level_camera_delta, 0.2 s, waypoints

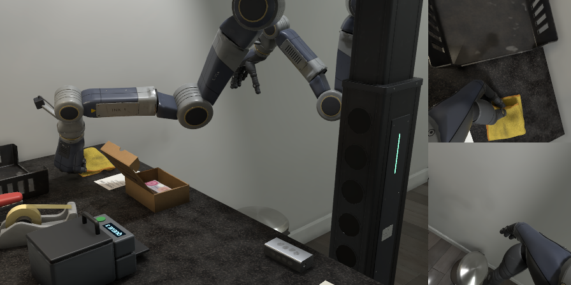R 105 327 1581, 0 100 0, -64 0 77, 96, tips 15 -12 123, 21 106 124, 4 106 125, -13 107 122, -28 104 102. L -366 459 1220, 20 54 82, 47 -79 40, 0, tips 15 -40 125, 20 -51 126, 6 -44 65, -10 -42 57, -22 -41 52. Camera 485, 0 31 95, 100 0 0

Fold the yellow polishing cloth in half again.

R501500500500500500500 L500485485499500501509t501512498i494484499m500500510r500502506l501502507
